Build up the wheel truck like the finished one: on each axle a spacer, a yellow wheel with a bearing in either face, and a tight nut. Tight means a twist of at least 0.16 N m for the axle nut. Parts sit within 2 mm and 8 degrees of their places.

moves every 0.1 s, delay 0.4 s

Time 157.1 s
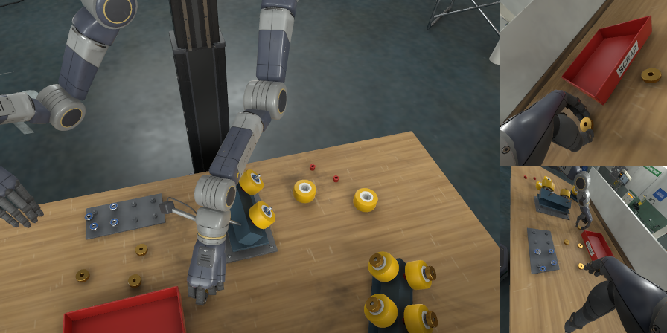C550 R370679376500600500586500449096t515488623i521606624m504606625r487607622l472604602e378666442 L472713342499600499518501598022t516473624i523437625m507435625r490460561l479461555e509659440

Lt500501500i500497500m500497500r500500501l500500501
Lr500500502
Li500498500l500500502
Lr500500502
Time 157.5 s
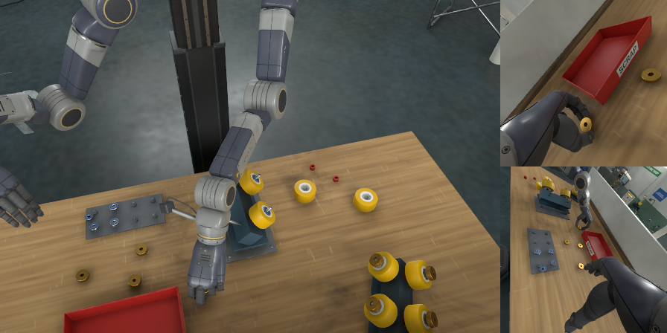C550 R370679376500600500586500449096t515488623i521606624m504606625r487607622l472604602e378666442 L472713342499600499518501598028t515476625i524434625m506432625r490460563l479461557e509659440

Li500499500
L501500502
hold
hold
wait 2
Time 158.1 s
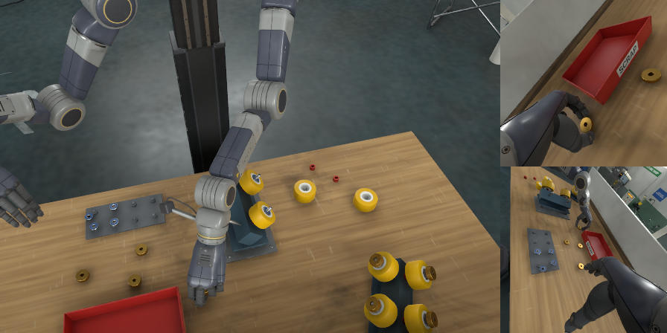C550 R370679376500600500586500449096t515488623i521606624m504606625r487607622l472604602e378666442 L472713342499600499518501598032t515477625i523430625m506429625r490460566l478461559e509659440

L500500502
hold
Lt500494500i500505500m500505500
hold
Li500505500m500505500
Lt499500500i500505500m500501500
Li500505500
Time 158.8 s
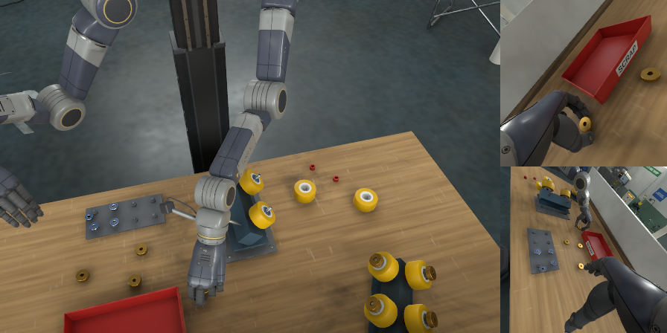C550 R370679376500600500586500449096t515488623i521606624m504606625r487607622l472604602e378666442 L472713342499600499518501598032t515477625i523430625m506430625r490460566l478461559e509659440

Lt500495499i500501500m500503499
L501499501t501487497i499502499m500506498r500499498l500500499
Lt502484496i499503498m500507497r500500497l501500497
Lt502486496i499505498
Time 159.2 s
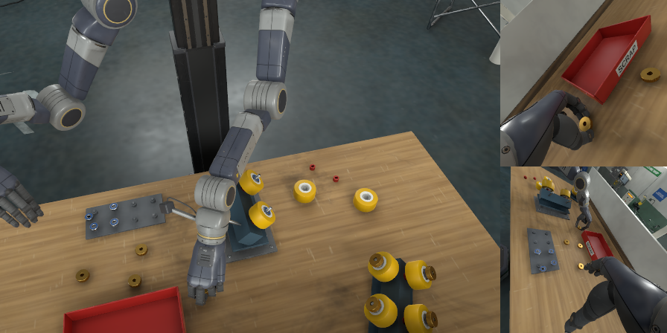C550 R370679376500600500586500449096t515488623i521606624m504606625r487607622l472604602e378666442 L472713342499600499518501598024t515474625i524436626m506433626r490460566l478461559e509659440

Li499506498m500508497r500500497
Lt501487497r500500497l500500498
L500496501i499507498l500500498
L500491501t500486496r500500497l500499498
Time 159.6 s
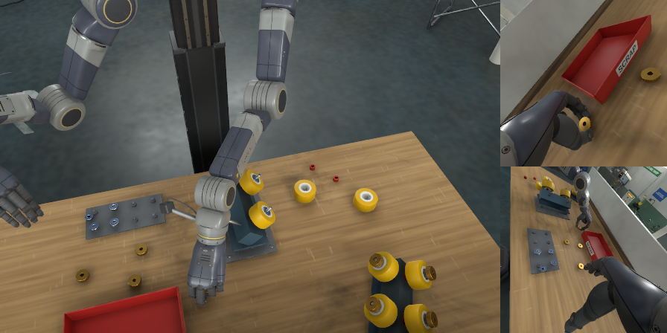C550 R370679376500600500586500449096t515488623i521606624m504606625r487607622l472604602e378666442 L472713342499600499518501598022t515471624i523436625m506434626r490460564l479461557e509659440

L501487501l500499498
L502484502m499508497r500499497l500499498
L503480502t501485496m499509497l500499498
L504476503500499501500l500499498
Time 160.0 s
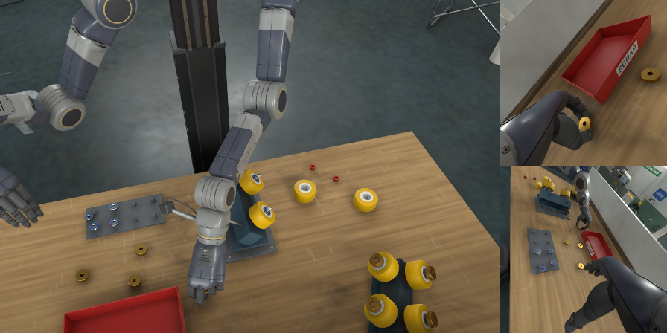C550 R370679376500600500586500449096t515488623i521606624m504606625r487607622l472604602e378666442 L472712342499600499518501598022t516472625i523436625m507434625r490460561l479460555e509659440

L506472504501496502500t501484495r499499498
L509471506503493504500i499507498
L513471508503490506500t501483495i499508498r499499499
L516474511503488507500m500510497r500498499
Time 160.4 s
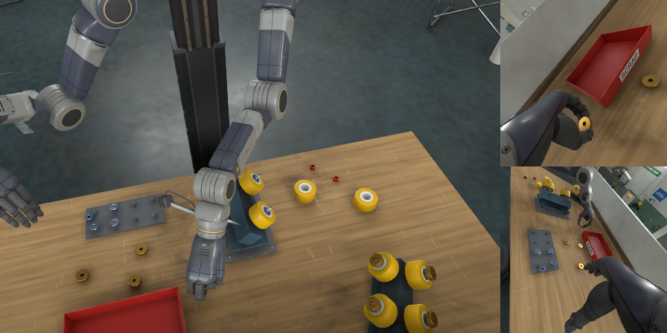C550 R370679376500600500586500449096t515488623i521606624m504606625r487607622l472604602e378666442 L472705342499600499518501598021t516471624i523436625m506434625r490459558l478459552e510659440

L519478513504487508500
L520480514505487508500m500510496
L520482515505486508500
L520485516504486508500
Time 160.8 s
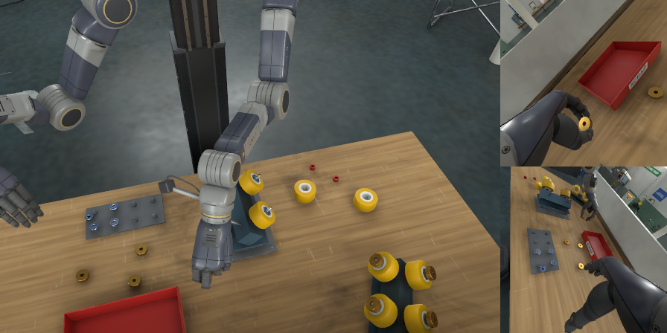C550 R370679376500600500586500449096t515488623i521606624m504606625r487607622l472604602e378666442 L477692345492600501505499600021t516471624i523436625m506434625r490458556l478458551e511660441

L520487517504486508500
L521487517505486509500
L521488516505486509500
L520490516504486508500
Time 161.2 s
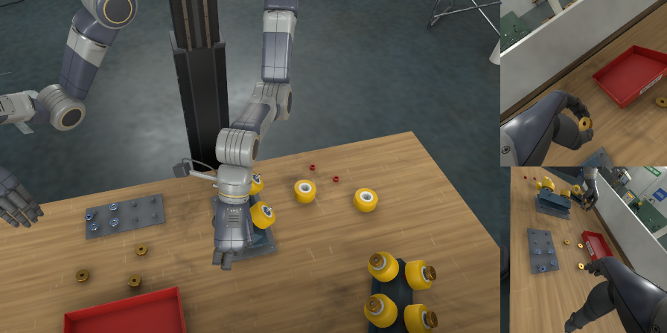C550 R370679376500600500586500449096t515488623i521606624m504606625r487607622l472604602e378666442 L484685350480598504487493599021t516471624i523436625m506434626r490457556l478458551e513662443

L520492516504486508500
L522492516505486508500
L523493516505486508500
L521493516504486508500
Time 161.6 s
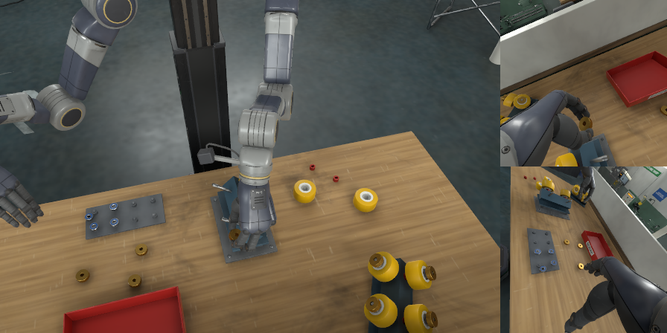C550 R370679376500600500586500449096t515488623i521606624m504606625r487607622l472604602e378666442 L493679358465593504465483592021t516471624i523436625m506434626r490457556l478458551e515666447

L520495517504486509500
L520497516505486509500
L519499515505486508500
L518501516504486508500
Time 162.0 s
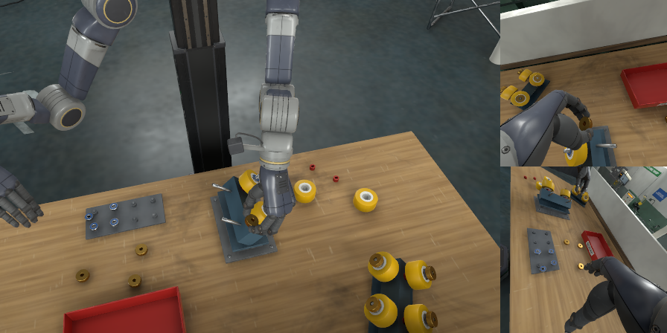C550 R370679376500600500586500449096t515488623i521606624m504606625r487607622l472604602e378666442 L502675364453588501449472581021t516471624i523436625m506434626r490457556l478458551e517669450

L517502515504486508500
L516502514504487507500
L514501513503489507500
L511502512503490506500
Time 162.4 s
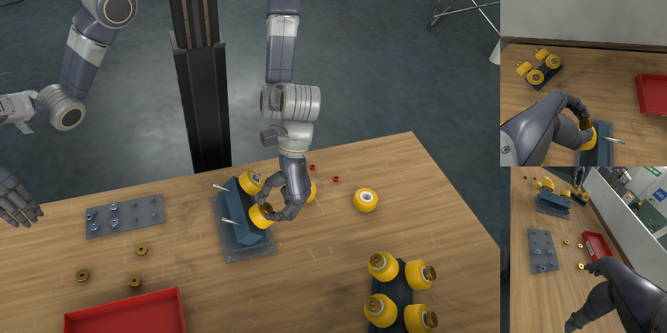C550 R370679376500600500586500449096t515488623i521606624m504606625r487607622l472604602e378666442 L510674371442581495437459566021t516471624i523436625m506434626r490457556l478458551e517671453

L508503510503491505500
L505504508502492505500
L503506507502495503500t500483495
L499509505501498501500
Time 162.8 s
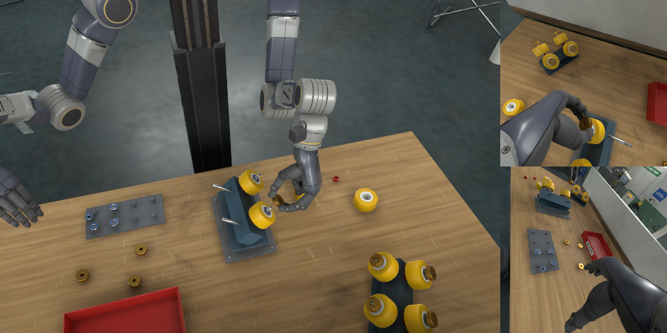C550 R370679376500600500586500449096t515488623i521606624m504606625r487607622l472604602e378666442 L515675375435575488431450552021t516471624i523436625m506434626r490457556l478458551e518673456

L496511502500499501500
L494509500
L494506500
L495505500
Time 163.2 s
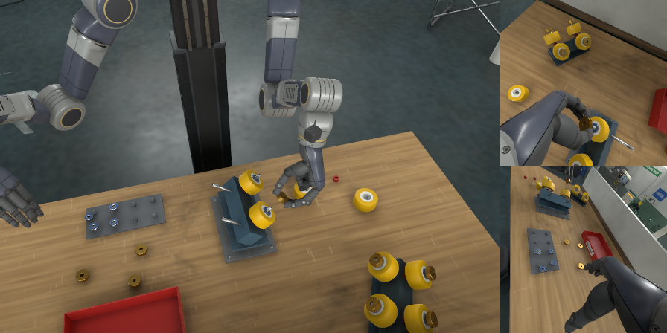C550 R370679376500600500586500449096t515488623i521606624m504606625r487607622l472604602e378666442 L518677379432571483429443542021t516471624i523436625m506434626r490457556l478458551e517674458

L497503501
hold
hold
hold
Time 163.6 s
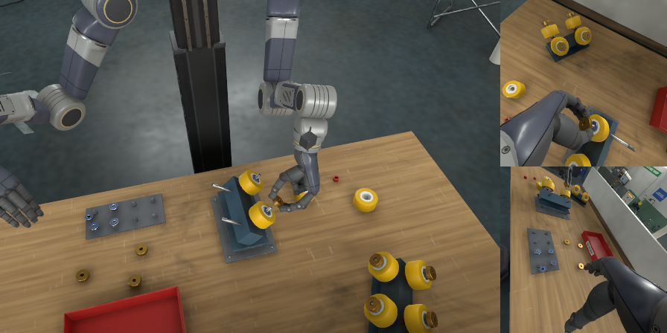C550 R370679376500600500586500449096t515488623i521606624m504606625r487607622l472604602e378666442 L515681378432571482429442541021t515471624i523437625m506434626r490457556l478458551e516676461

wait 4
L500500500
L500501500500500499500
L500501501
L500501501501500499500
L500501501
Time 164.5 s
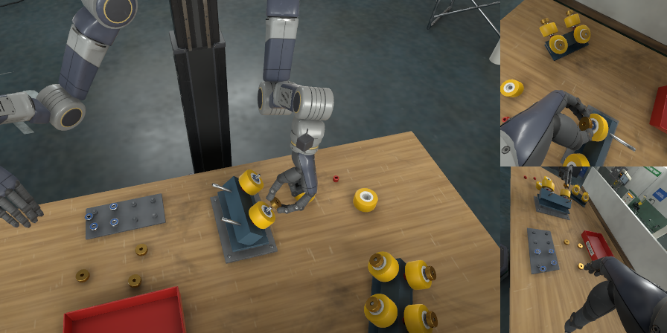C550 R370679376500600500586500449096t515488623i521606624m504606625r487607622l472604602e378666442 L514682378432571482429442541021t515471624i523437625m506434626r490457556l478458551e516676462

L500501500500500499500
L500501500
L499501501
L499501501
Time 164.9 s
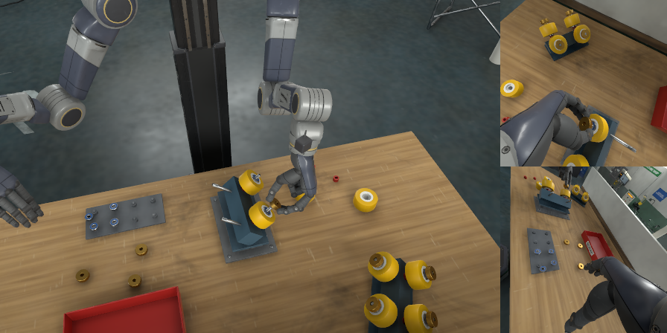C550 R370679376500600500586500449096t515488623i521606624m504606625r487607622l472604602e378666442 L514683378433572483429443541021t515471624i523437625m506434626r490457556l478458551e516676461

L499500501
L499500501
L499501501
hold
